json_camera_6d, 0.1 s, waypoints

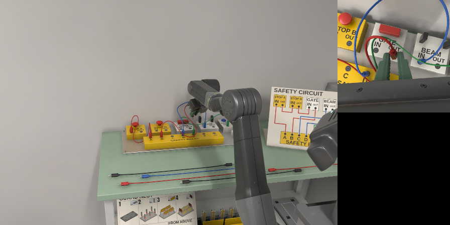R 127 5 1440, -25 51 82, 88 -24 42, 13. Base. Camera 1575, 2 -91 -41
{"arm": {"position": [0.127, 0.005, 1.440], "rotation": [-0.413, -0.823, 0.389, 0.876, -0.241, 0.418], "gripper": 0.013}, "base": [0.000, 0.000, 0.000]}

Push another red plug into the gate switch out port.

{"arm": {"position": [0.120, 0.052, 1.474], "rotation": [-0.282, -0.910, 0.304, 0.911, -0.154, 0.383], "gripper": 0.000}, "base": [0.000, 0.000, 0.001]}
